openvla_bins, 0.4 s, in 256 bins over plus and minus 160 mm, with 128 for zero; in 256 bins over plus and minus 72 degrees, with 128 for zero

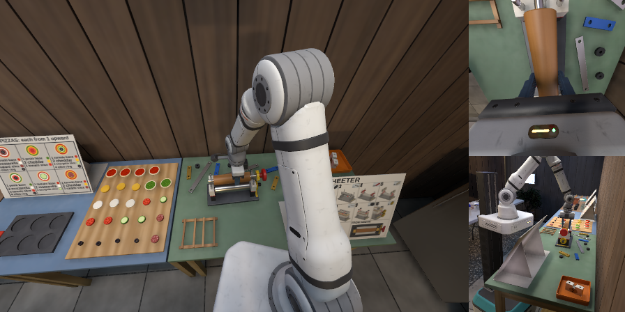R 9 98 803, 0 65 76, -12 -76 64, 43. Base. Camera 810, 0 -65 -76

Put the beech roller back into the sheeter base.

129 133 134 128 129 129 77 128 128 128
